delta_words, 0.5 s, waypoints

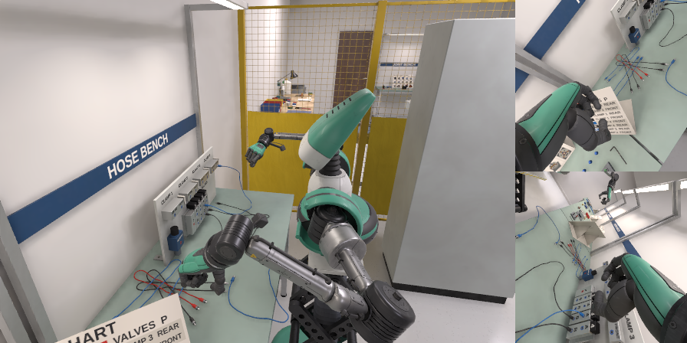R -39 576 1370, -50 82 -28, -13 -39 -91, 11, tips 17 28 107, 17 65 108, 6 44 75, -10 40 66, -22 39 59. L -117 506 500, 0 100 0, 81 0 -59, 10, tips 17 -29 107, 18 -65 108, 6 -44 74, -10 -40 66, -21 -39 60. Base. Camera 886, 0 40 92, 100 1 0

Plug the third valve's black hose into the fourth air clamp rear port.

R right 10 down 70 near 39 tipaway 17 ccw 28 tipright 4 open 1t500500500i500501500m500500500r500500500l500500500 L right 0 close 1t500500499i500500500m500500500r499500500l500499500 B500500500
